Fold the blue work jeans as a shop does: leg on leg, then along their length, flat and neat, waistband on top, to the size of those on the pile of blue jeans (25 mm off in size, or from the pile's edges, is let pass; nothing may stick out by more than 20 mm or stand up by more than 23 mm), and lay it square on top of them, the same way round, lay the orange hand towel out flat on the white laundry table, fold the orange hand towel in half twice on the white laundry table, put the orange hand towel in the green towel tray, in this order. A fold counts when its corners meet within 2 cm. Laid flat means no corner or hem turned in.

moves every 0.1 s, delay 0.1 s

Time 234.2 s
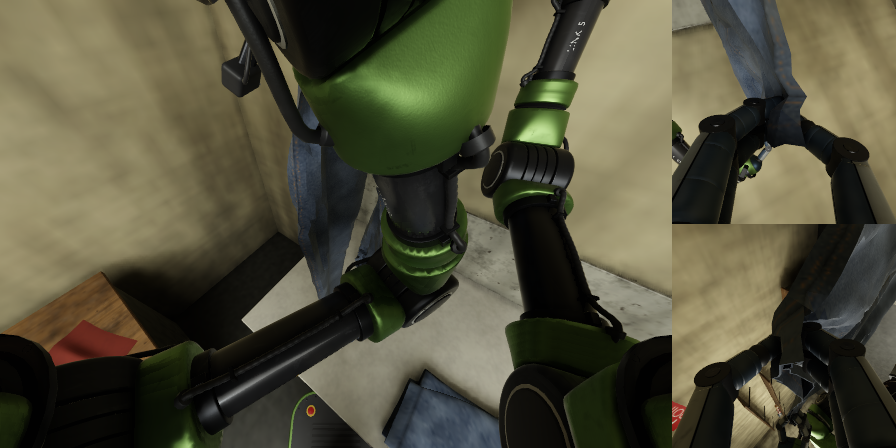C548 R544511391424564509555571457000t500493645i512505648m488505647e579559329 L495512329517549585423453542000t500505645i512493647m488493648e522573285 E500549

R519523481495498496500 L518524481495502500500
R516520484496498496500 L515520483
R512515487497498497500 L511515486497501500500
R508511491 L508511490
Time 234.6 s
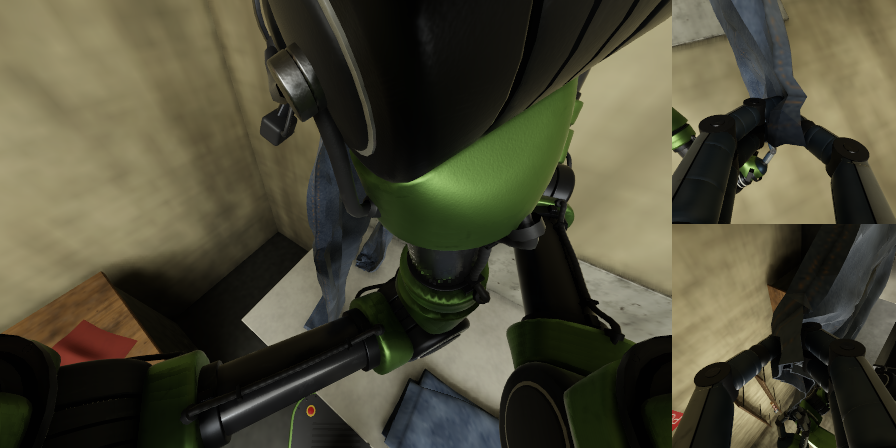C548 R551520385427568504559566454000t500493645i512505648m488505647e584565328 L502520324519554582424455546000t500505645i512493647m488493648e525580277 E500549

R504505494499499499500 L504506493498501500500
R502502496
hold
hold
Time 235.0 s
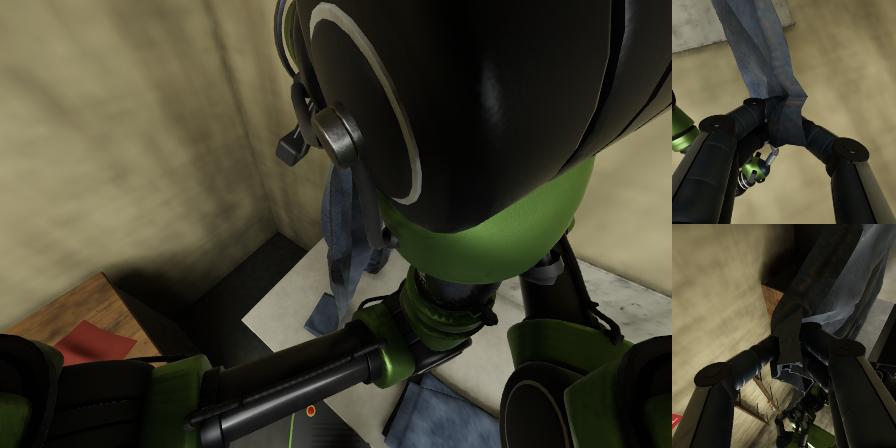C548 R553523384428569502561564453000t500493645i512505648m488505647e585567328 L504524321519555581424456548000t500505645i512493647m488493648e526583274 E500549

hold
hold
hold
B499499500
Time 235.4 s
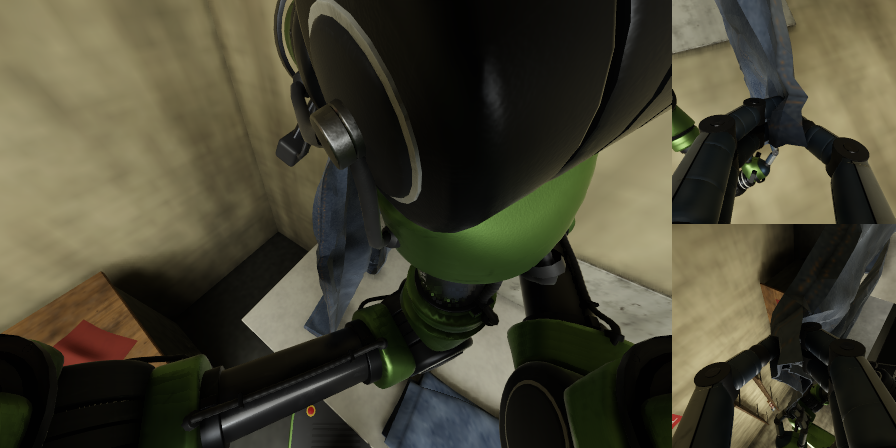C548 R554523383428569501561564453000t500493645i512505648m488505647e585567327 L505524321519556581424456548000t500505645i512493647m488493648e526583274 E500549

B494493500
B486482500
R501497495500500500500 B477470500
B469461500
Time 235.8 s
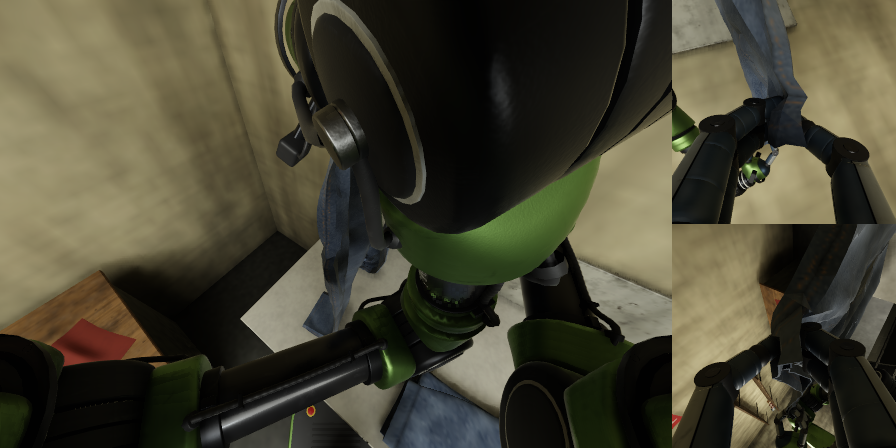C549 R554523383428570501561564453000t500493645i512505648m488505647e588567325 L505524321520556581424457548000t500505645i512493647m488493648e528583271 E500549

B464455500
B461452500
B461452500
B464454500
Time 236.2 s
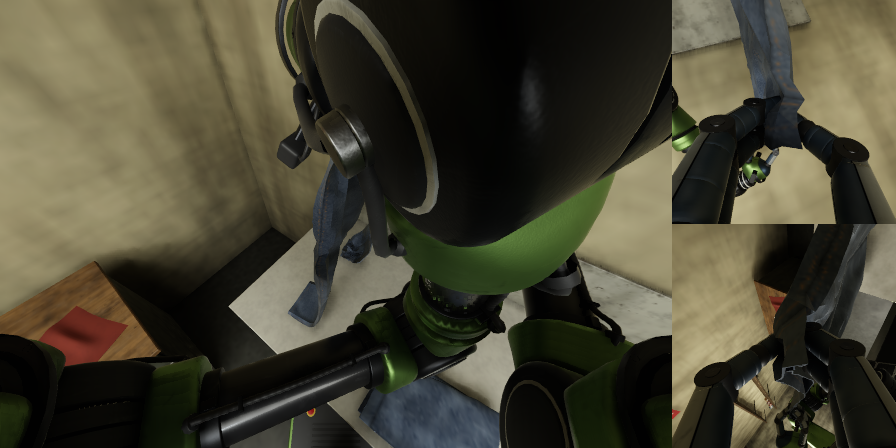C548 R554523383428569501561564453000t500493645i512505648m488505647e585567327 L505523320520556581424456548000t500505645i512493647m488493648e526583273 E500549

B469460501
B475468501
B483479500
B492490499
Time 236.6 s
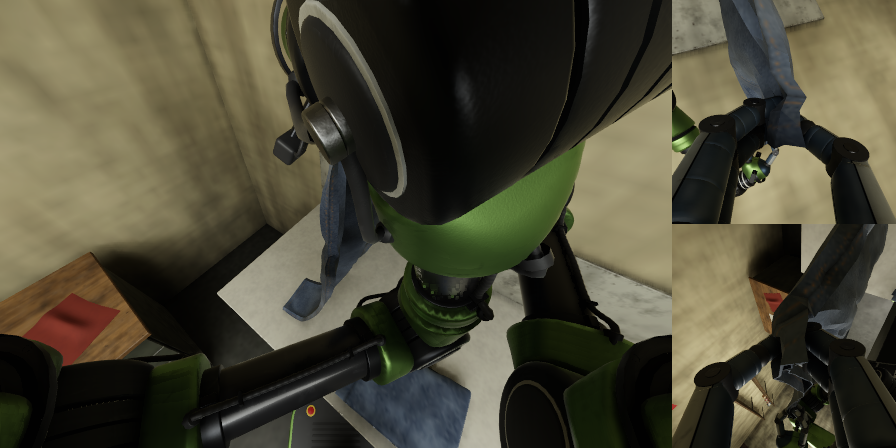C548 R553523384428569501561564453000t500493645i512505648m488505647e583567329 L504524322519556581424456548000t500505645i512493647m488493648e523583276 E500549

hold
hold
hold
hold
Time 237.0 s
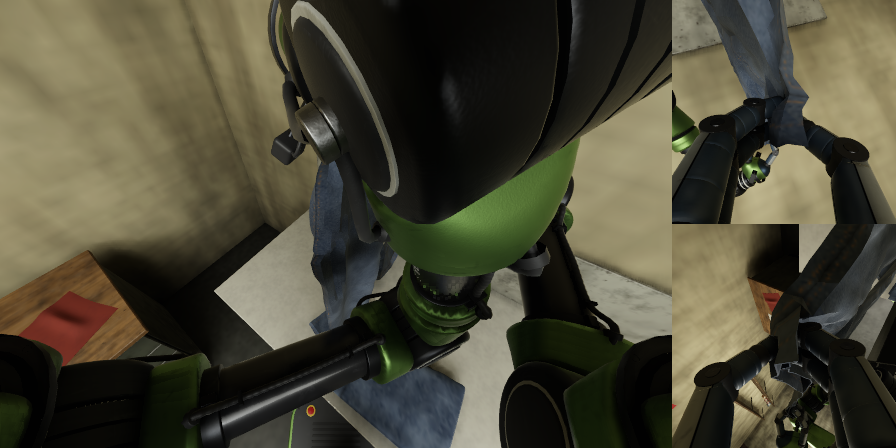C548 R553523384428569501561564453000t500493645i512505648m488505647e584566328 L503524322519556581424457548000t500505645i512493647m488493648e525583275 E500549

hold
hold
hold
hold
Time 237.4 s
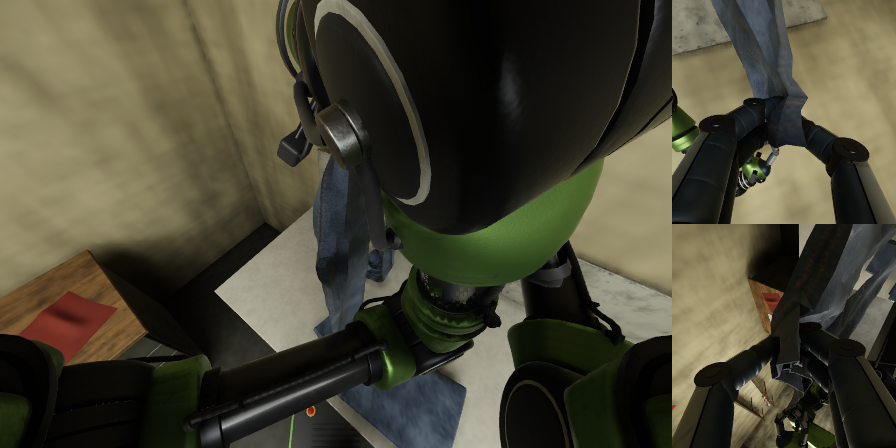C548 R554523383428569501561564453000t500493645i512505648m488505647e586567327 L505524321519556581424456548000t500505645i512493647m488493648e526583273 E500549

hold
R496499500 L495499499
R498499498
R500502497e502503499 L500501496e500503501
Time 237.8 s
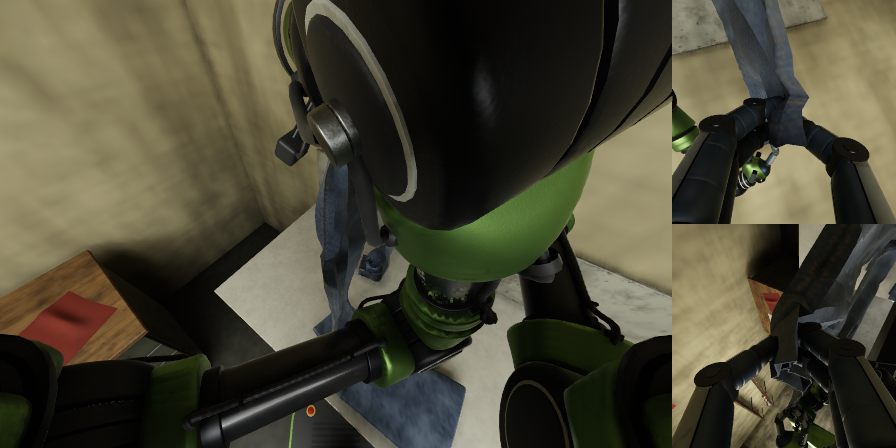C548 R553523384428569501561564453000t500493645i512505648m488505647e585567328 L504524321519556581424457548000t500505645i512493647m488493648e526583274 E500549

R501507496e501508500 L501506496e499509502
R500514496e500514500 L500514496e499516503
R499520498e500520500 L499521498e498522504
R497527499e500527500 L497527499e498529504
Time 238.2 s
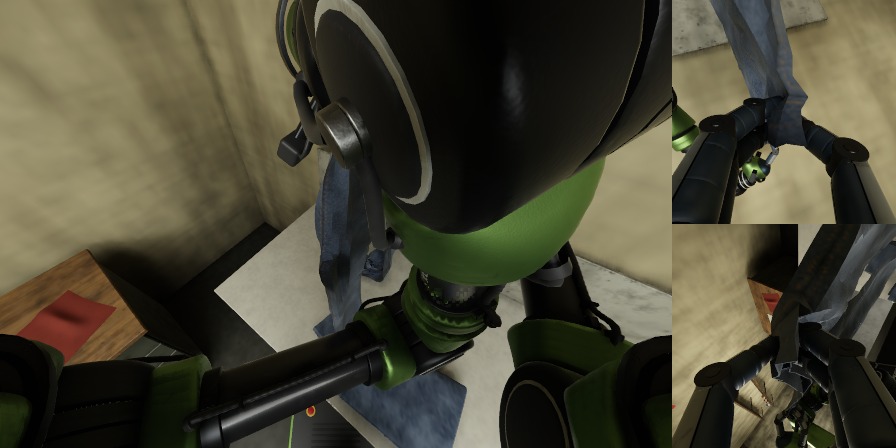C548 R554523383428569501561564453000t500493645i512505648m488505647e585567328 L505524321519556581424456548000t500505645i512493647m488493648e526583273 E500549

R497532499e500532500 L497532499e497534503
R497531499e500531500 L497532498e498533502
R498530498e501530500 L498531497e498533502
R499527497e501528500 L499528497e499530502
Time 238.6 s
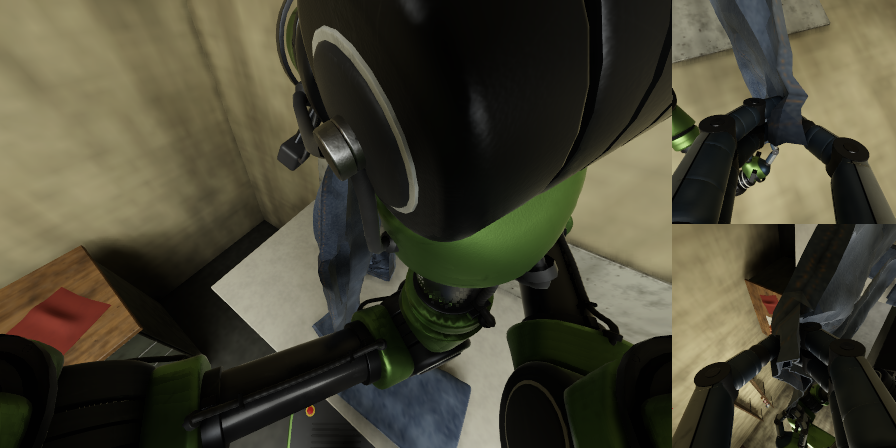C548 R554525384428569501561564453000t500493645i512505648m488505647e585568327 L505525321520556581424457548000t500505645i512493647m488493648e526584273 E500549

R499527496e501528500 L499528497e499530503
R499528497e501529500 L499529497e498531503
R499525498e500525500 L498526498e499528503
R498525499e500525500 L497526498e499527503
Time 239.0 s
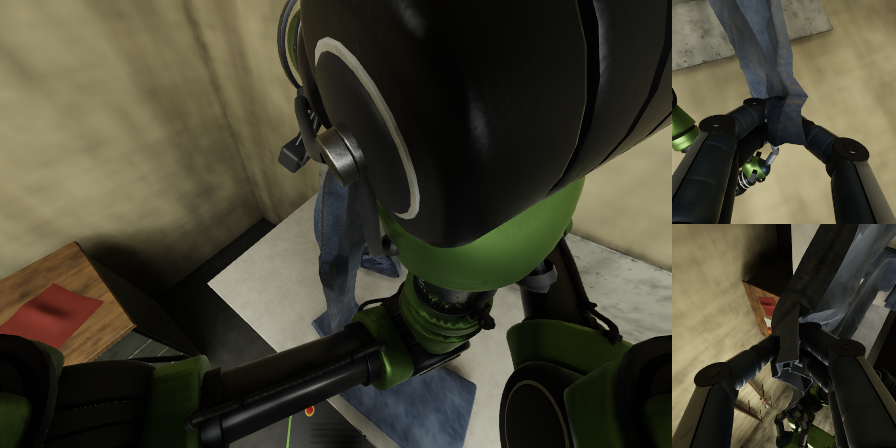C548 R554525383428569501561564453000t500493645i512505648m488505647e585568328 L505525321519556581424456548000t500505645i512493647m488493648e525585274 E500549

R498527498e500527500 L497527498e499529503
R498526498e500527500 L498527498e499528503
R499527498e500528500 L499527497e499529503
R499527498e500527500 L499527497e499529503
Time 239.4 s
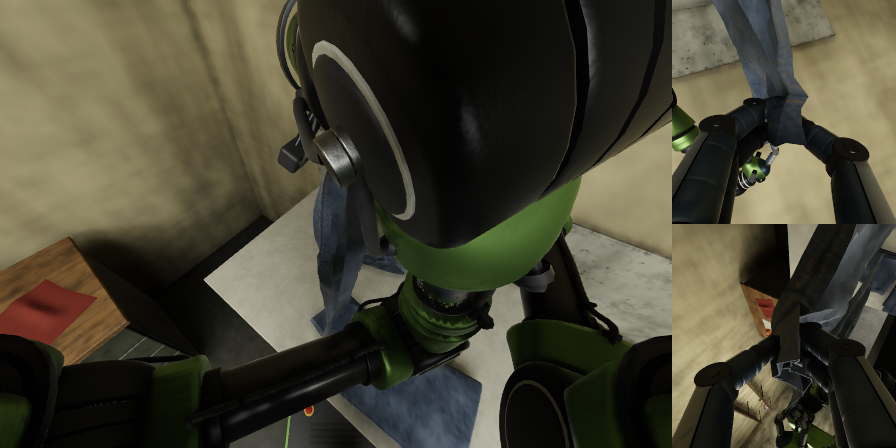C548 R554525383428569501561564453000t500493645i512505648m488505647e585568327 L505525321519556581424457548000t500505645i512493647m488493648e526585274 E500549

R499527498e500528500 L499528497e499529503
R499527498e500528500 L498528498e499529503
R498528498e500528500 L498528498e499530503
R498526498e500527500 L498527498e499528503
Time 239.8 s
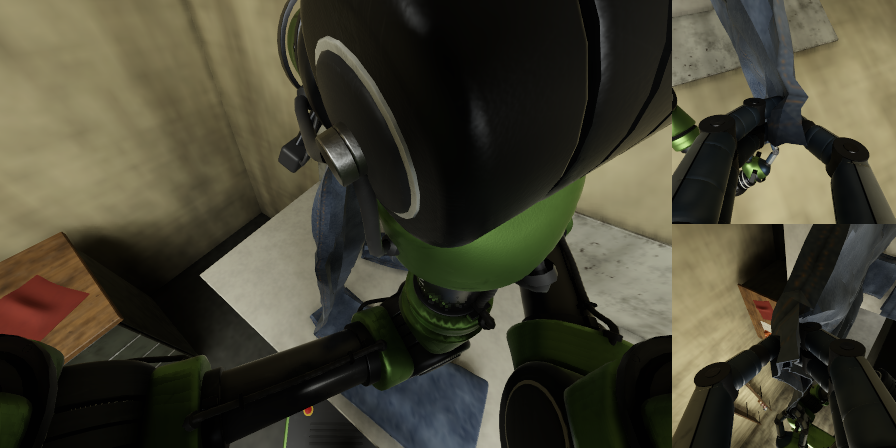C548 R554525384428569501561564453000t500493645i512505648m488505647e585568328 L505525321519556581424456548000t500505645i512493647m488493648e525584274 E500549

R498523498e500523500 L498523498e500524503
R499516498e501517500 L498517498e500518503
R499509498
hold
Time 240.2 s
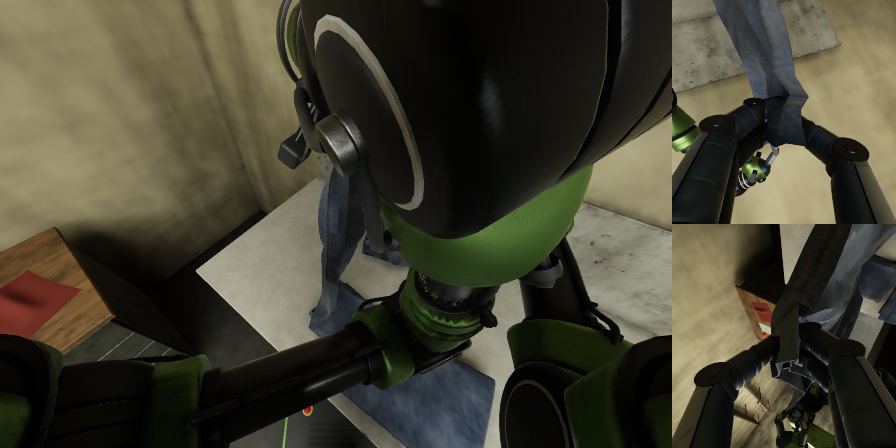C548 R554524384428569501561564453000t500493645i512505648m488505647e585567328 L505524321519556581424456548000t500505645i512493647m488493648e526583274 E500549

L498501497
hold
hold
hold
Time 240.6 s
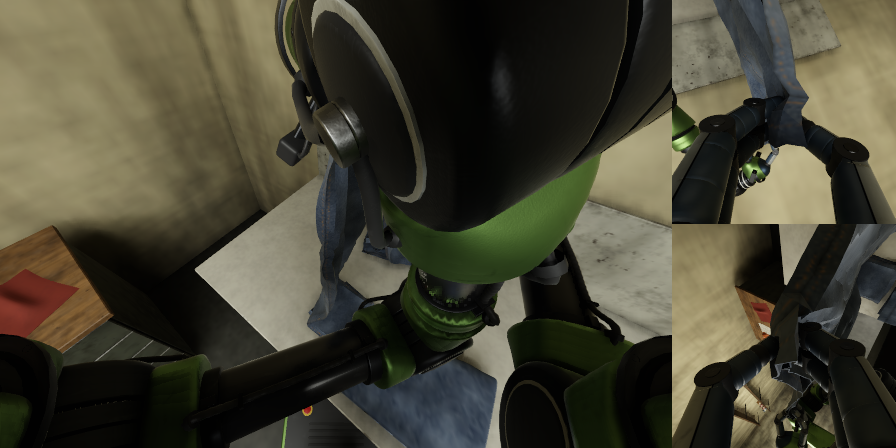C548 R554523384428569501561564453000t500493645i512505648m488505647e585567328 L505524321519556581424456548000t500505645i512493647m488493648e526583274 E500549

hold
B499499500
B495493500
B487484500
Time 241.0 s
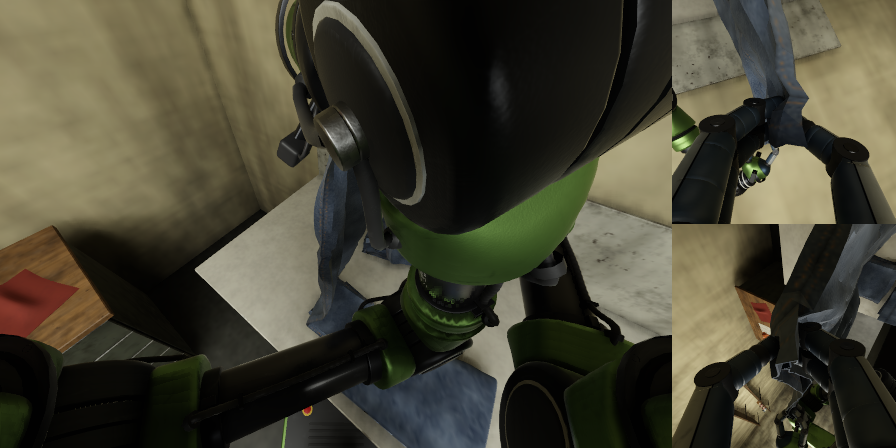C548 R554523384428569501561564453000t500493645i512505648m488505647e585567328 L505524321519556581424456548000t500505645i512493647m488493648e526583274 E500549

B478473500
B471464500
B466456500
B462452500
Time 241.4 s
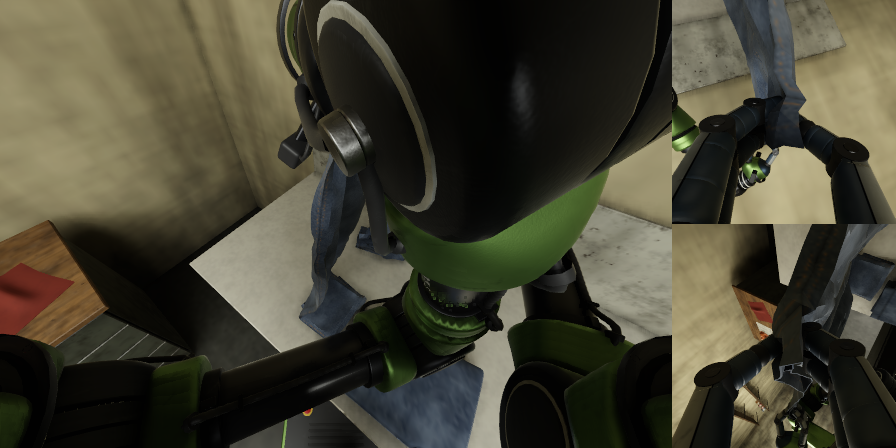C549 R554523383428570501561564453000t500493645i512505648m488505647e588567326 L505524320520556581424457549000t500505645i512493647m488493648e528583271 E500549

B460450500
B461451500
B464455501
L495499500 B469461501
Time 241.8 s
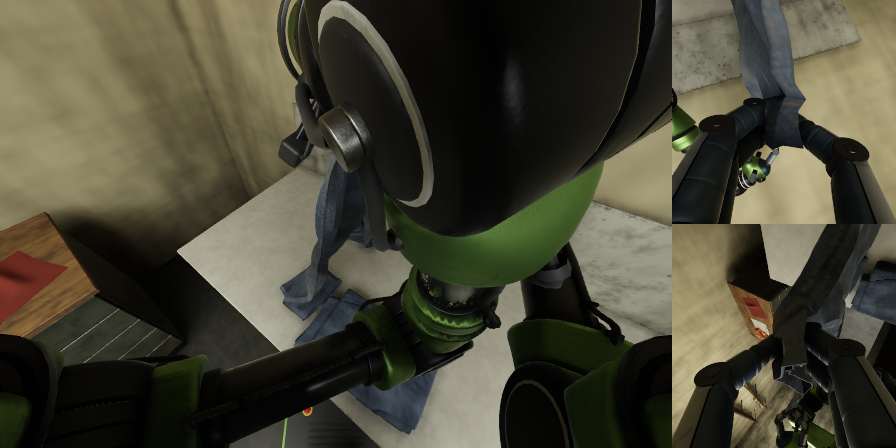C548 R554523384428569501561564453000t500493645i512505648m488505647e585567328 L505524321519556581424456548000t500505645i512493647m488493648e525583274 E500549

B476470500
B484479500
B492490500
hold
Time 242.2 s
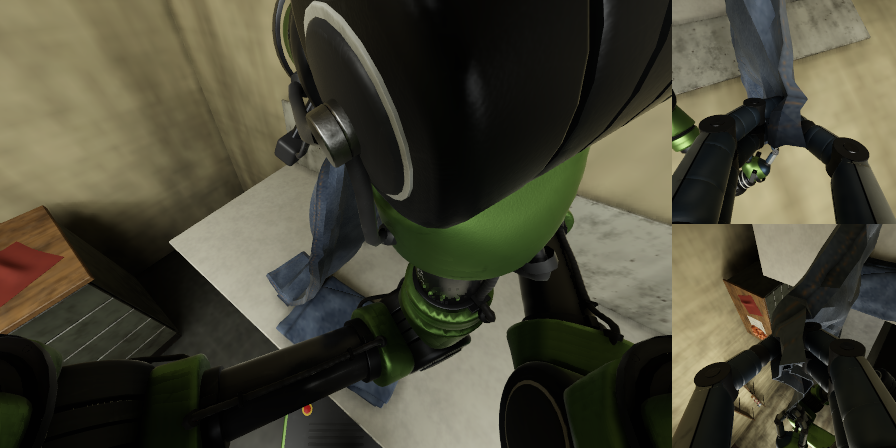C548 R553523384428569501561564453000t500493645i512505648m488505647e583567329 L504524322519556581424456548000t500505645i512493647m488493648e524583276 E500549

hold
hold
hold
hold
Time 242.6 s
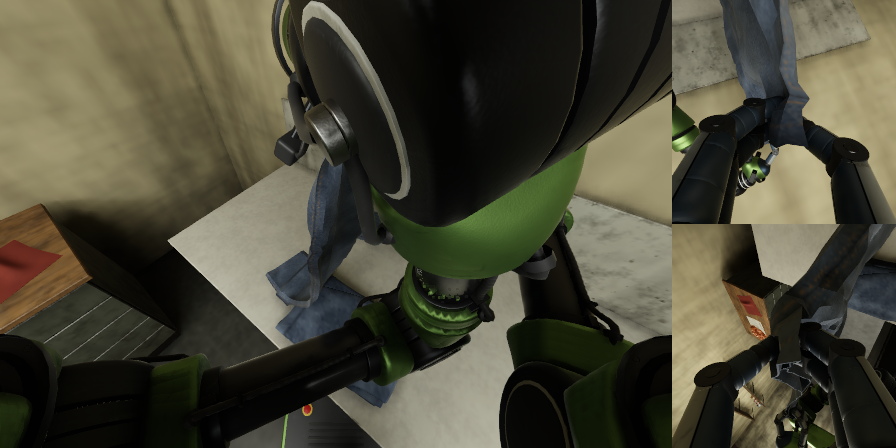C548 R553524384428570501561564453000t500493645i512505648m488505647e586567327 L504524322520556581424457548000t500505645i512493647m488493648e526583274 E500549

hold
hold
hold
hold
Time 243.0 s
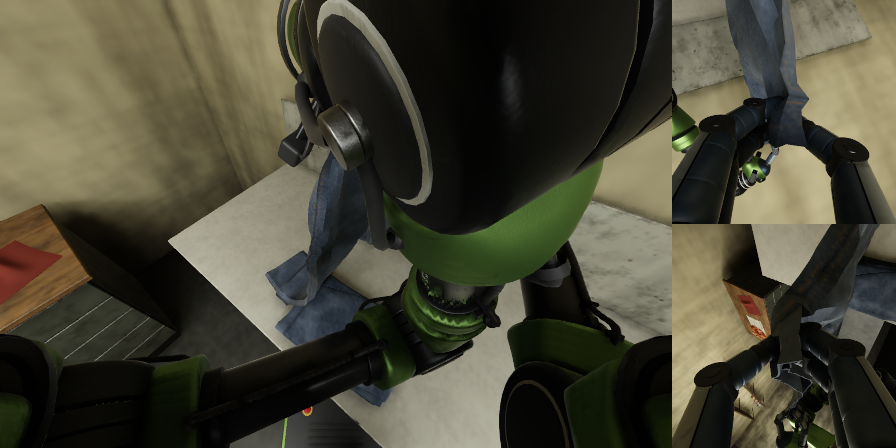C548 R554523384428569501561564453000t500493645i512505648m488505647e585567328 L505524321519556581424456548000t500505645i512493647m488493648e525583274 E500549

hold
hold
hold
R499499497 L499498497
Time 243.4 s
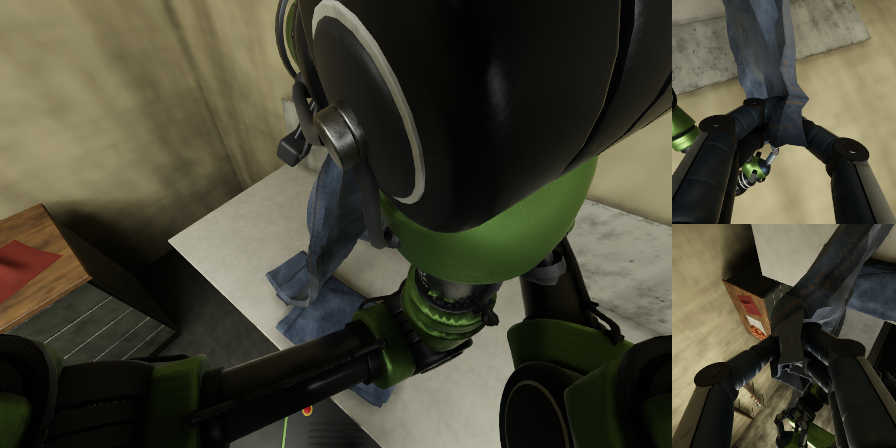C548 R554523384428569501561564453000t500493645i512505648m488505647e586567327 L505524321520556581424457548000t500505645i512493647m488493648e526583274 E500549

R498499498
hold
R498502499 L498502498
R499506499 L498507498499499501500
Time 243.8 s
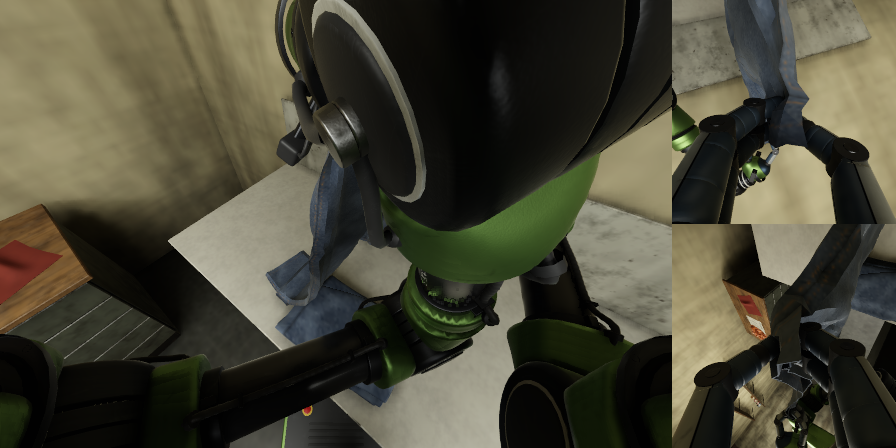C548 R554524384428569501561564453000t500493645i512505648m488505647e585567328 L505524321519556581424456548000t500505645i512493647m488493648e526583274 E500549

R500513498 L499514497499498503500
R500520498 L499520498499497504500
R500527498 L500528499499496505500
R500534499 L500535500498496506500
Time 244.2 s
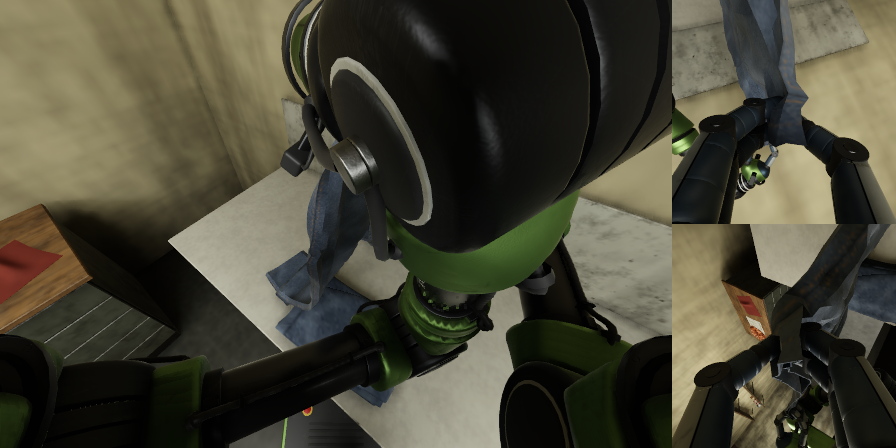C548 R554527384428569501561564453000t500493645i512505648m488505647e585571327 L505528321517557581424455547000t500505645i512493647m488493648e525587273 E500549

R499538500 L500539500498495507500
R499540500 L500540500498495507500
R499540499500501499500 L501540500498495507500
R499540498 L501541500497495507500
